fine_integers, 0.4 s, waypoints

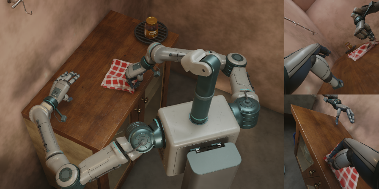R 460 129 937, -5 1 -100, 20 98 0, 0, tips 16 42 122, 17 55 121, 7 33 70, -8 29 64, -17 31 56. L 494 398 975, 56 -52 -64, -47 44 -76, 93, tips 15 10 122, 21 -104 119, 4 -105 123, -13 -106 120, -28 -101 98. Camera -656 421 2358, 59 -18 -79, -27 -96 1
45984,12888,93655,-3124,-30781,-100,0,1577,4214,12166,1688,5490,12072,656,3272,6999,-758,2851,6410,-1697,3116,5649,49391,39784,97463,-10283,23665,-11012,9310,1506,968,12155,2073,-10375,11890,376,-10479,12319,-1269,-10565,11962,-2811,-10150,9841

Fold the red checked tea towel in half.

45280,13593,92974,-2746,-31212,-60,0,1791,6042,11360,2016,3748,11366,694,3257,7003,-773,2877,6368,-1656,3117,5686,49386,39776,97470,-10281,23665,-11010,9310,1520,980,12153,2074,-10369,11838,379,-10486,12320,-1265,-10556,11968,-2805,-10152,9850
